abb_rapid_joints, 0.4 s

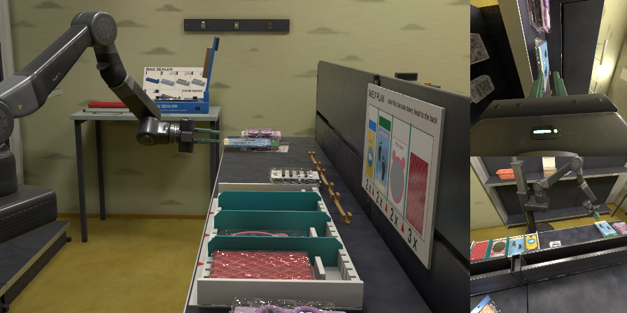R joints 10 65 68 67 -62 48, 701 -324 36, 42 -90 -7, 3 -7 100, 18. Torso joints 479. Base. Camera -819 -1061 342, 89 39 -22, 40 -92 0
MoveAbsJ [10.1,65.4,67.7,67.3,-62.0,47.7], vmax, fine, tool0;
g_MoveTo 18.5;
Set_torso [478.6];
Set_base [0.0,0.0,0.0];

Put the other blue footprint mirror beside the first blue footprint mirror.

MoveAbsJ [9.6,69.4,66.5,63.4,-66.7,51.8], vmax, fine, tool0;
Set_base [0.1,-0.1,0.0];
